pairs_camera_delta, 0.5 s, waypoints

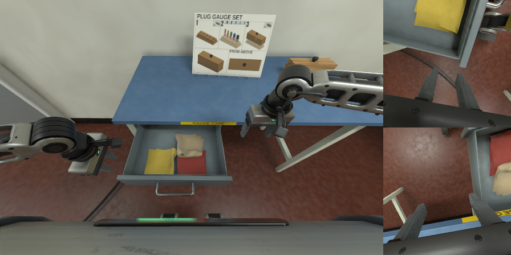R 229 21 457, 1 58 81, -100 0 1, 78. L -281 124 444, 0 52 85, -1 85 -52, 32. Base. Head 0 54. Camera 1321, 0 -58 -81

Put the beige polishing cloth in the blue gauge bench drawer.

R: position x=+57 y=+7 z=-4 rotation rx=+0.1 ry=+0.0 rz=+0.1 grip=-1 | L: position x=+0 y=+0 z=+0 | head pan=-0.2 tilt=-0.1
